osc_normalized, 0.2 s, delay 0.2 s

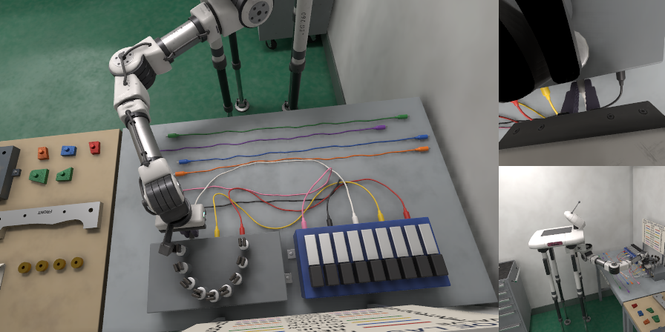R 830 -111 51, 17 3 -99, 19 -98 0, 13. Base. Camera 945 106 824, -38 -10 -92, -10 99 -6

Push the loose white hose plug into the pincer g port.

[0.037, 0.004, -0.001, 0.000, 0.000, 0.000, 1.00, 0.000, 0.000, 0.000]
